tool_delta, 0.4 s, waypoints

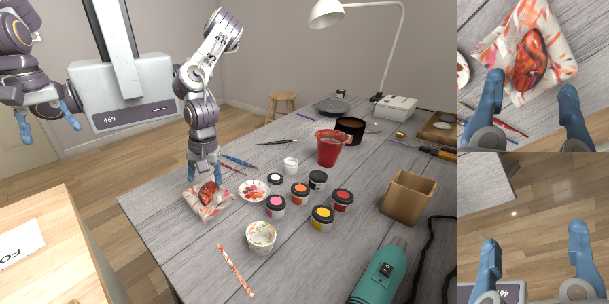R -379 179 410, 0 100 0, -78 0 -63, 72. L -81 345 441, -8 100 1, -98 -8 17, 58. Base. Camera 419, -3 52 85, 100 6 0

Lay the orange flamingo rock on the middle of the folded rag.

R500500500 L412494448500500500500 B500500500
